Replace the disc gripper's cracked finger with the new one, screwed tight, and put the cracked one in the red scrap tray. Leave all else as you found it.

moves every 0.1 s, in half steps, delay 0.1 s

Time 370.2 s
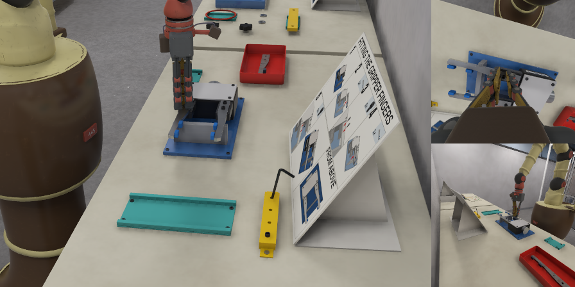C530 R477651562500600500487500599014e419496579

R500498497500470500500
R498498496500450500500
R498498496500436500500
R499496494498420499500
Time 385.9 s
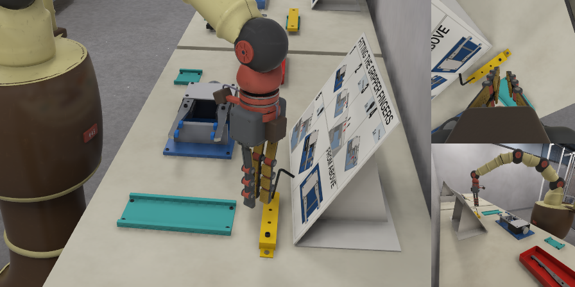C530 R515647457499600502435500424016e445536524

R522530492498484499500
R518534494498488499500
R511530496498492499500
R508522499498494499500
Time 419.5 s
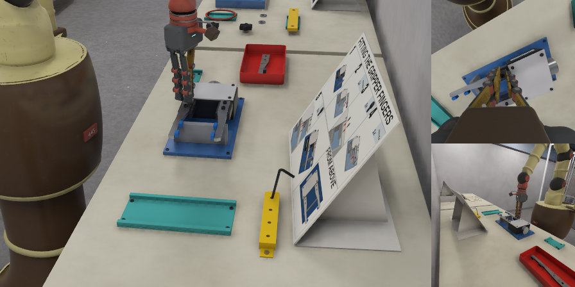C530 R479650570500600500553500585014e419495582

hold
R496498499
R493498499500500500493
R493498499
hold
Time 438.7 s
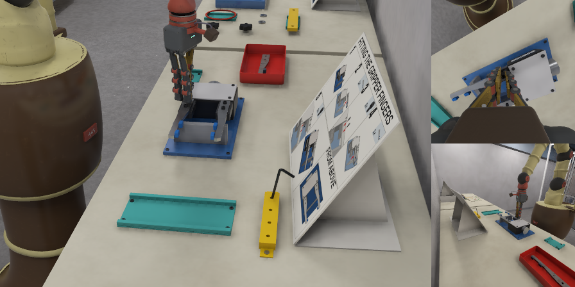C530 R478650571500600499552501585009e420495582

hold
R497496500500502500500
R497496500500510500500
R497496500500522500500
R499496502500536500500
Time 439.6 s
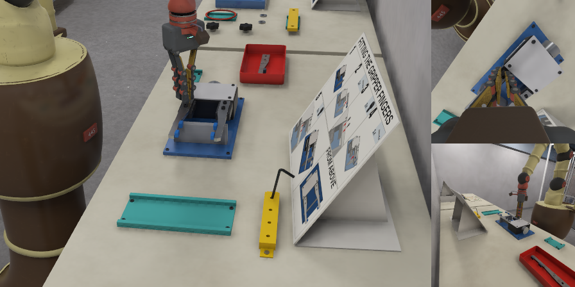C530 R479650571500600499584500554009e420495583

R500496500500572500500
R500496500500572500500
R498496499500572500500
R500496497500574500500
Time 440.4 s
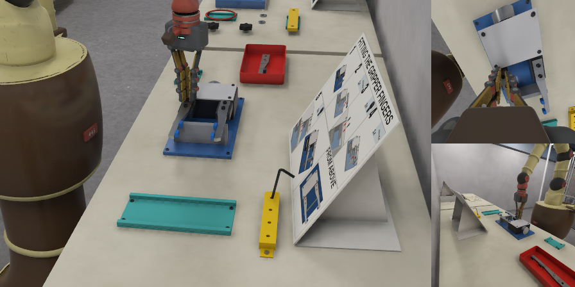C530 R480650571499600500587501451008e421496583

R498496496500574500500
R498496496500574500500
R497496495500572500500
R497496495500572500500
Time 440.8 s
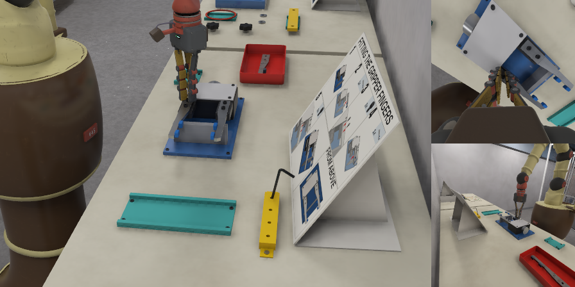C530 R481650570499600500549501413008e421496582

R495494496500574500500
R495494496500574500500
R495494496500572500500
R495494496500572500500
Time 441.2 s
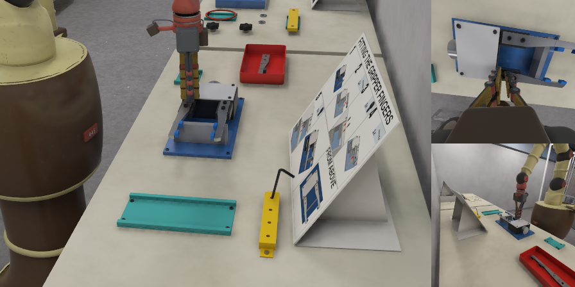C530 R481650570500600501503501400008e421496582

R495496496500574500500
R495496496500574500500
R495496496500572500500
R494496498500572500500
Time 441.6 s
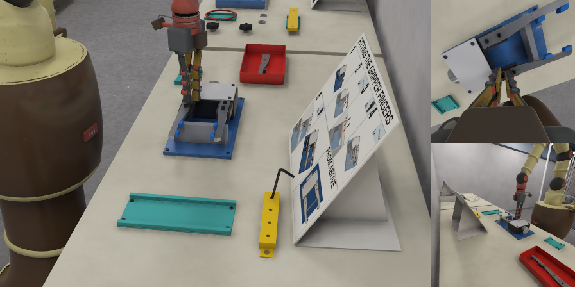C530 R480650569500600500445501416008e421496582

R494496498500572500500
R494496498502564501500
R496496499502554501500
R496496499500540500500
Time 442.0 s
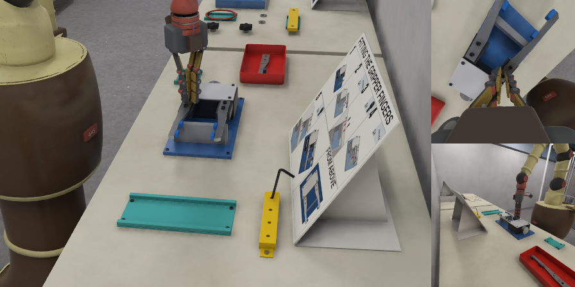C530 R480650569500600501412501453008e420496582

R496496499500528500500
R496496499500514500500
hold
R496496499500500500500
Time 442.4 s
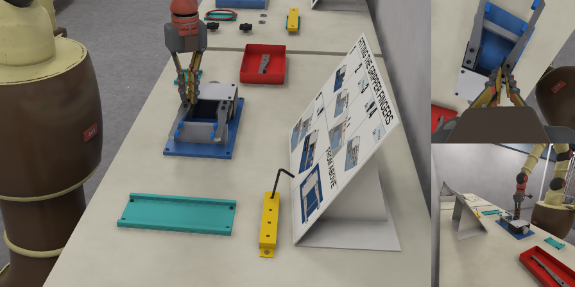C530 R480650569500600500405500469008e420496582

hold
hold
R496496499500500500506
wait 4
R498496499
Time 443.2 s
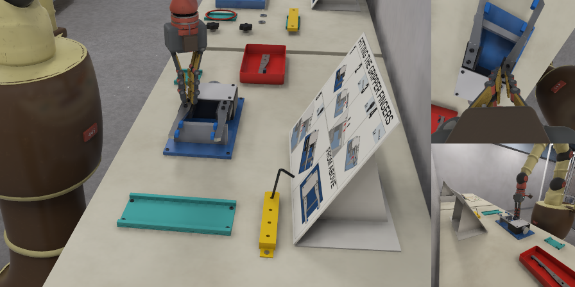C530 R480650569500600500405500470011e420496582

hold
hold
R498496499500492500500
R498496499500480500500
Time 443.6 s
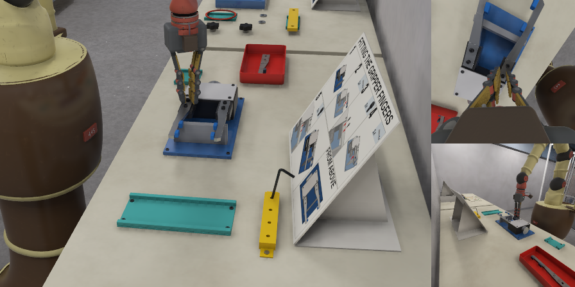C530 R480650569500600500405500470014e420496582

R500496500500464500500
R502498501500448500500
R502498501500432500500
R502498501500418500500
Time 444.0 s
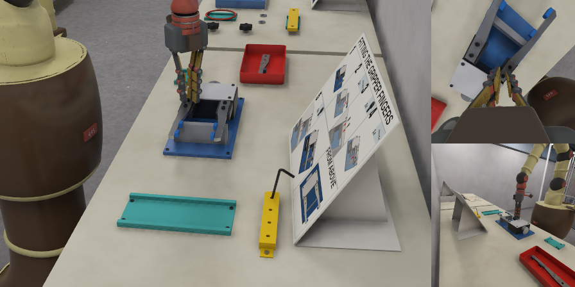C530 R480650569500600500416500446014e421496582

R500496503500410500500
R499498502500408500500
R499498502500408500500
R497498503500406500500
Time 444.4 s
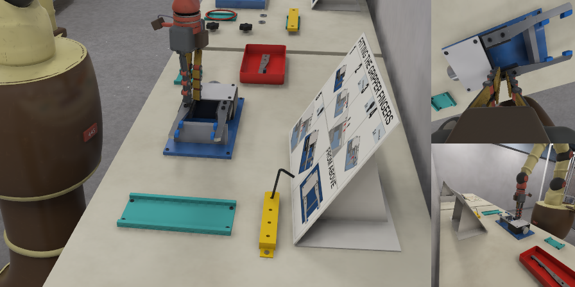C530 R481650570500600500465500406014e421496582

R499496504500406500500
R497498503500408500500
R496498502502408501500
R495498503502408501500
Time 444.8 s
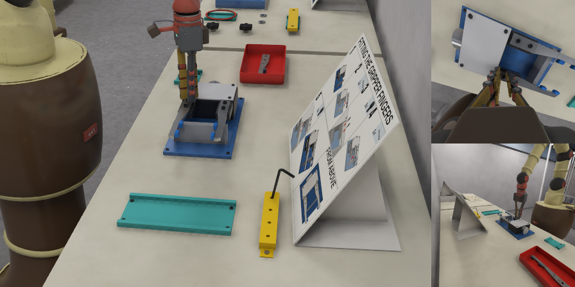C530 R481650570500600500533500406014e421496582

R496496502500408500500
R493496502500406500500
R492496501501406498500
R492496501501408498500
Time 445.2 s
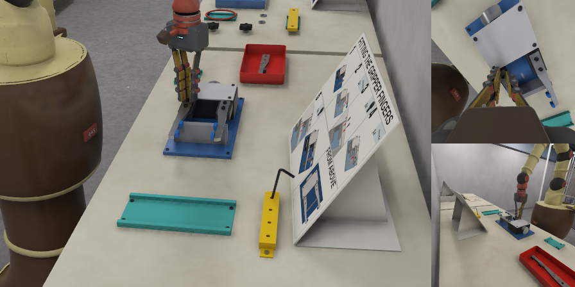C530 R480650571499600500586501449014e421496583

R492496501500408500500
R493496499500408500500
R493496499500408500500
R491496498500408500500
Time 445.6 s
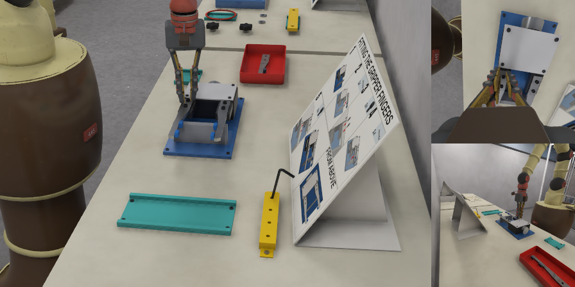C530 R479650571500600500599501515014e420495583

R493496496500412500500
R495496496500424500500
R497498497500440500500
R497498497500456500500
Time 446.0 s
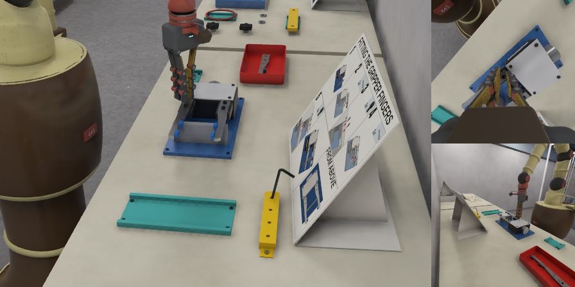C530 R478650571500600499575501566014e419495583

R497498497500472500500
hold
hold
hold
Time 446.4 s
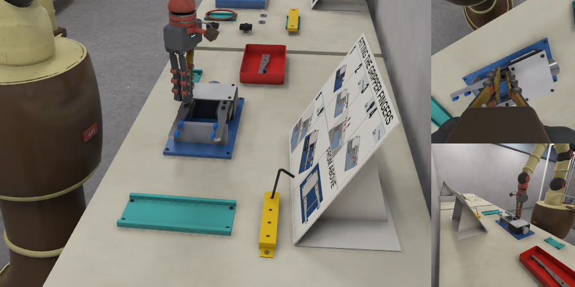C530 R478650571500600499553501585014e420495583

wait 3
R497496497500498500493
hold
R497498497501500498500
hold
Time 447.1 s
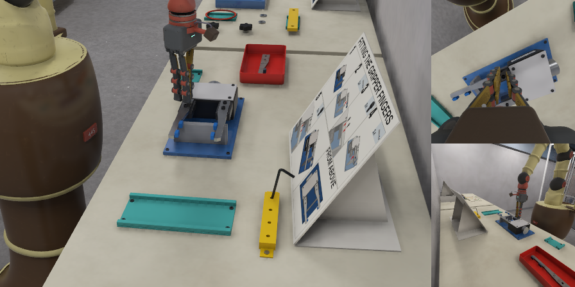C530 R478650570500600499552501585014e419495583

hold
R497496497
hold
hold
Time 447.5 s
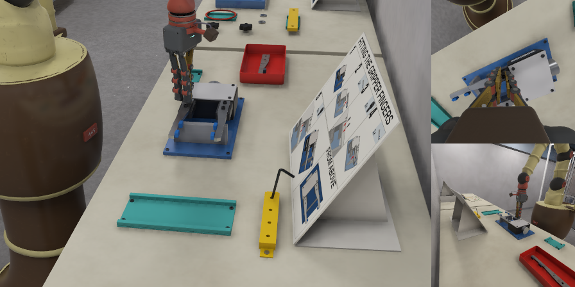C530 R478650570500600500552500585009e419495582

R497496497500502500500
R498496499500512500500
R498496499500522500500
R498496499500534500500
R500496500500548500500
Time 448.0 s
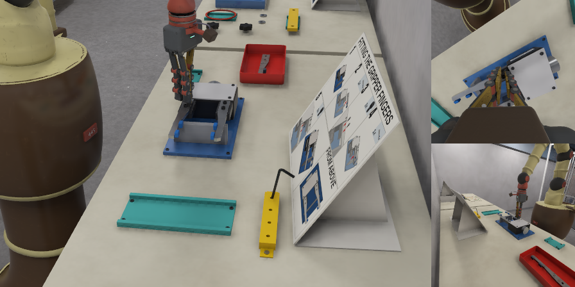C530 R478650571500600500559500581008e419495582

R500494500499560502500
R500494500499568502500
R500496500498572499500
R500496500498574499500
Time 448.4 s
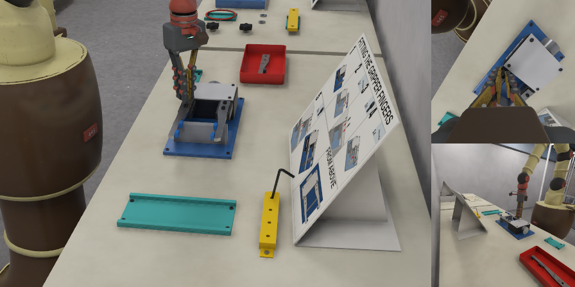C530 R479650571499600500583501555008e420495583

R500496500500574500500
R500496500500574500500
R501496498500574500500
R500496497500574500500
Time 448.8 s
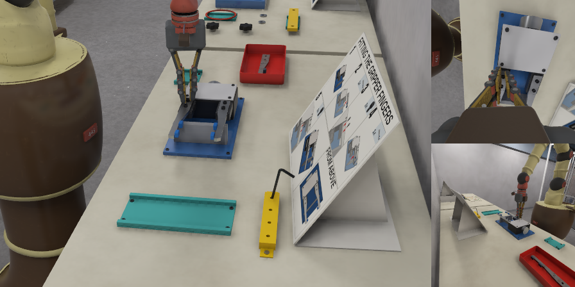C530 R480650571499600500600501497008e420495583

R500496497500574500500
R500496497498574499500
R500496497498572499500
R500496497500572500500
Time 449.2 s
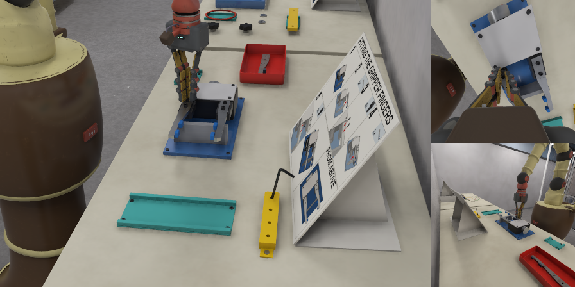C530 R480650571499600500587501451008e421496583

R498496496500574500500
R499496494500574500500
R499496494500572500500
R499496494500572500500
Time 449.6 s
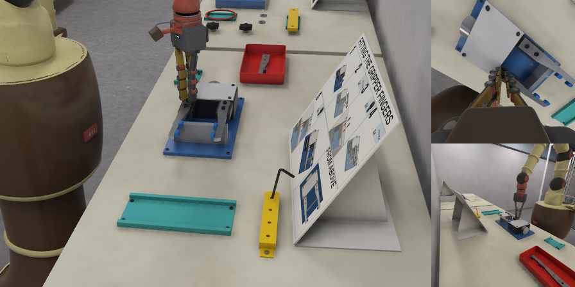C530 R481650570499600500543500410008e421496582

R498496493500572500500
R497496495498572499500
R497494495498574499500
R497494495500574500500
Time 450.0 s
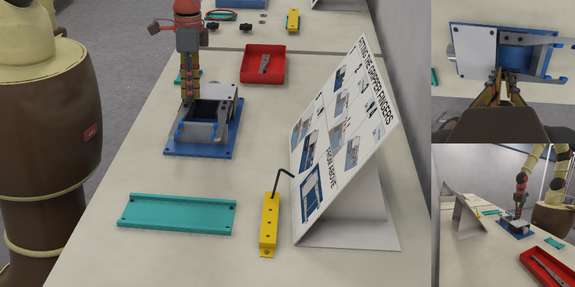C530 R481650570499600500490500400008e421496582

R495494496500572500500
R495494496500572500500
R495494496500572500500
R495494496500572500500
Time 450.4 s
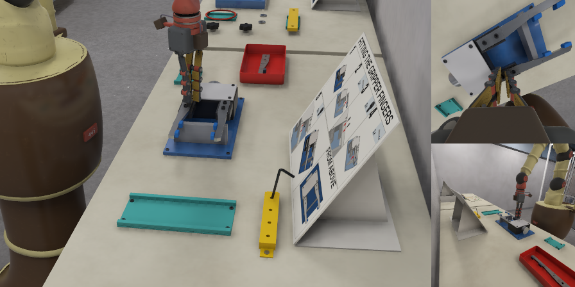C530 R481650569500600500440500420008e421496582

R495494496500564500500
R494494498500554500500
R496494499500540500500
R496494499500528500500
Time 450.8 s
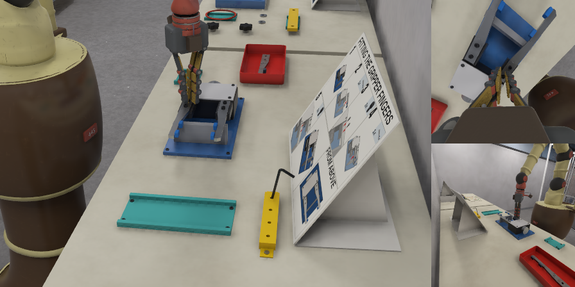C530 R480650569500600501410500457008e421496581

R497494497500516500500
hold
hold
hold
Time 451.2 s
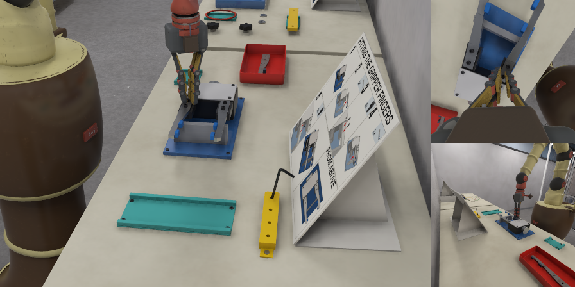C530 R480650568500600501405500470008e421496581

hold
R497494500498500499505
hold
hold
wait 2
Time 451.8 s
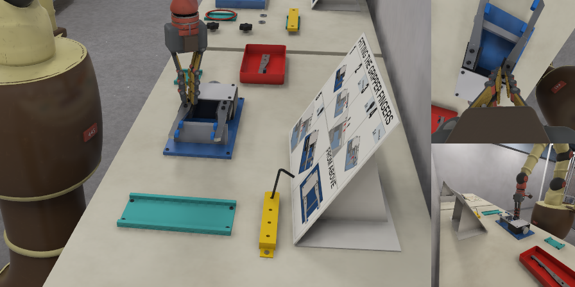C530 R480650568500600500405500470010e420496582

hold
R497498497
hold
R498498499500492500500
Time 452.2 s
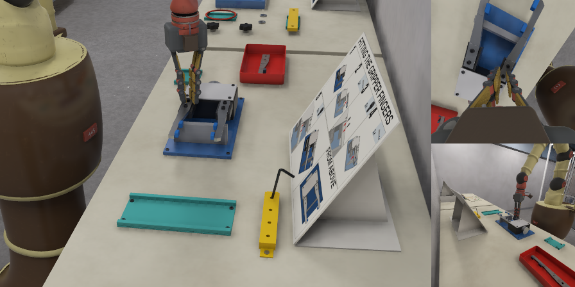C530 R480650568500600500405500470014e420496582

R497496500500480500500
R499496502500464500500
R499496502500448500500
R502498501502432501500
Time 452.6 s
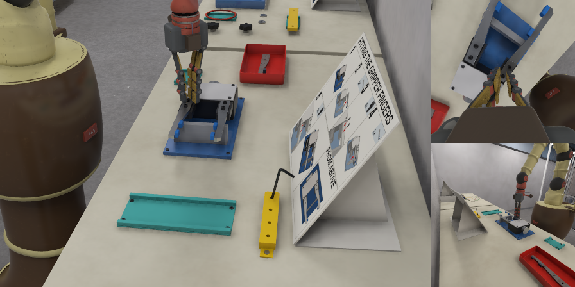C530 R480650569500600500413500451014e420496582

R502498501502418501500
R502498501500410500500
R497498503501408498500
R497496503501406498500
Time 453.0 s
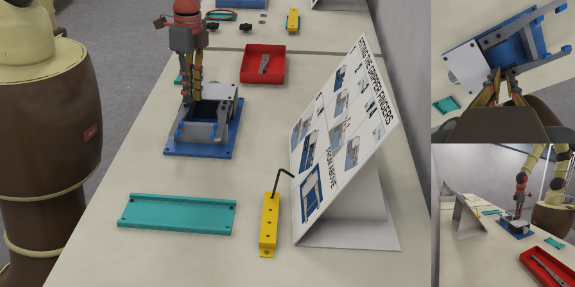C530 R481650569500600500457500410014e421496582

R497496503500406500500
R499496504500408500500
R499498504500408500500
R497498503500408500500
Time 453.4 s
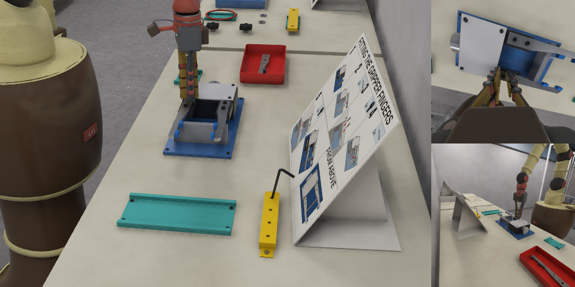C530 R481650570499600500525500403014e421496582

R493498502500408500500
R493498502500408500500
R493496502500406500500
R493496502500406500500
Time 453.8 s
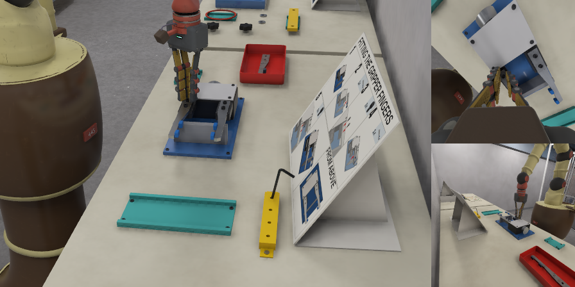C530 R480650571499600500581501441014e421496583

R493496502500408500500
R493496499500408500500
R493496499501408498500
R491498498501408498500
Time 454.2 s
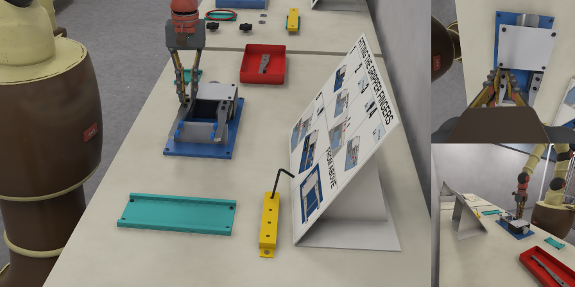C530 R479650571499600499600501506014e420495583

R493498496500406500500
R494496495500412500500
R495496496500424500500
R495498496500440500500
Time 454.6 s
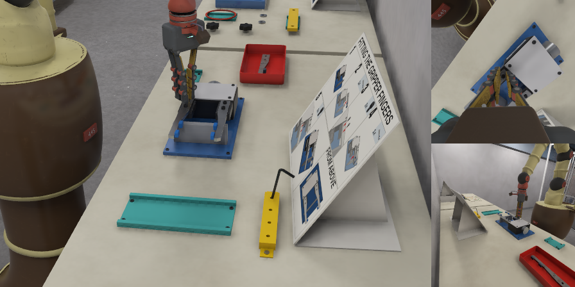C530 R479650571500600499575500567014e420495583

R495498496500456500500
R497498497500472500500
hold
hold
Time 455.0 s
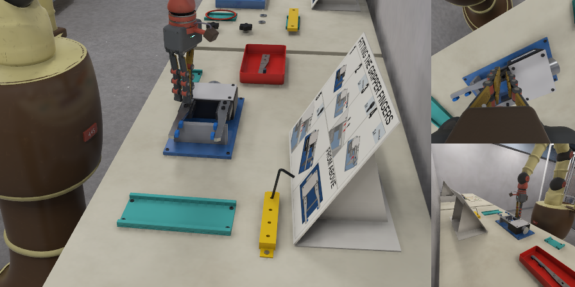C530 R478650570500600499553501585014e419495582

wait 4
R496496499500500500494
hold
R498496499
R498496499
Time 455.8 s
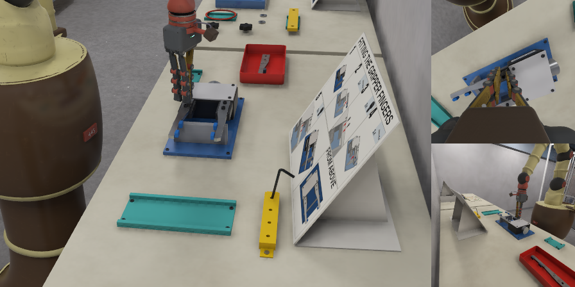C530 R478650570500600499553501585013e419495582

hold
hold
R497496497500500500497
hold
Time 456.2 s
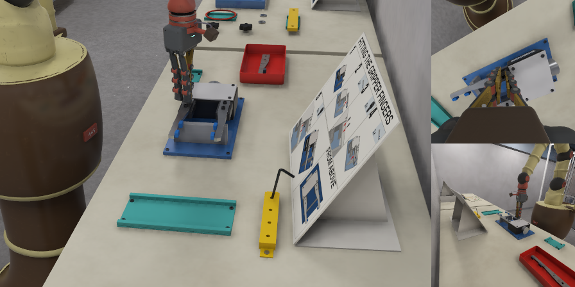C530 R478650571500600499552501585009e419495582

R498496499500502500500
R498496499500510500500
R498496499500522500500
R499496502498536499500
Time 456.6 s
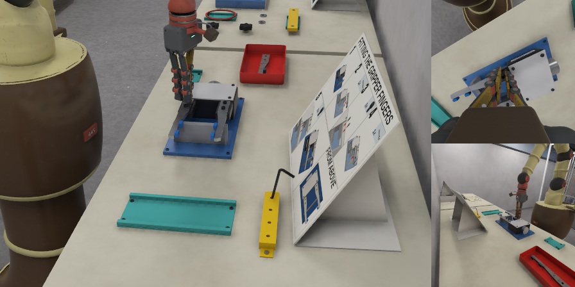C530 R478650571500600500555501584008e420495582

R499496502498548499500
R502496501500560500500
R502496501500568500500
R502496501501572498500
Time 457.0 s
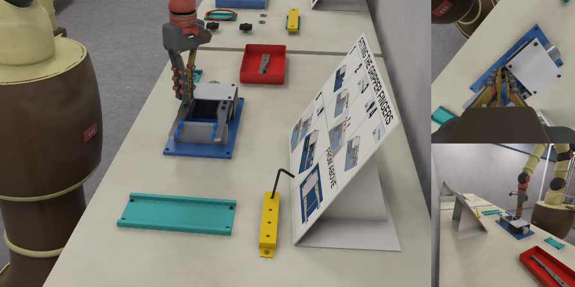C530 R479650571499600499580501560008e420495583

R502496501501572498500
R500496500500572500500
R500496500500572500500
R501494498500574500500
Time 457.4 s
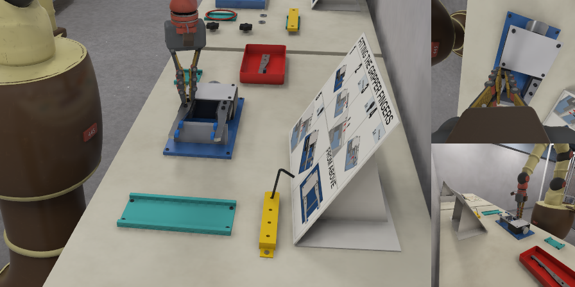C530 R479650571499600500599501511008e420495583

R500494497500574500500
R498494499498572499500
R498494499498572499500
R498494499500572500500
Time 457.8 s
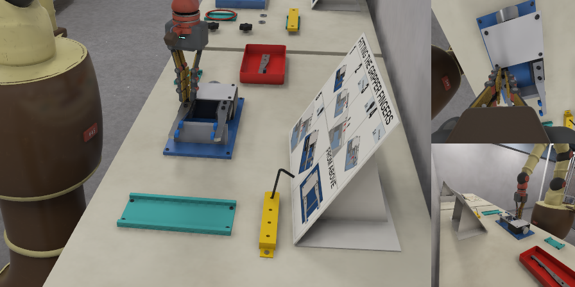C530 R480650571499600499590500457008e420496583

R500494497500574500500
R498494496500574500500
R498494496501572498500
R498494496500572500500
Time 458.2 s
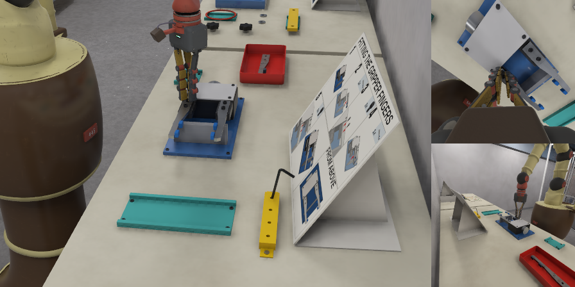C530 R481650571499600500555500416008e421496583

R497496495500572500500
R497496495500574500500
R495496496500574500500
R498498493500572500500
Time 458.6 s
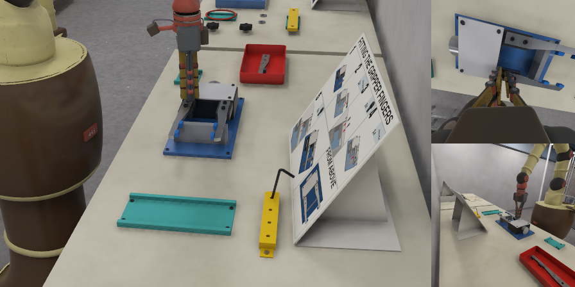C530 R481650570500600500504500400003e421496582

R499498494500572500505
R498498499500496500500
hold
hold
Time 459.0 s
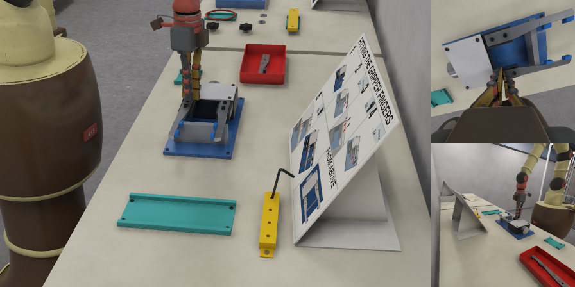C530 R481650569499600500471500404003e421496582

R496498499500500500500
hold
hold
R497490500
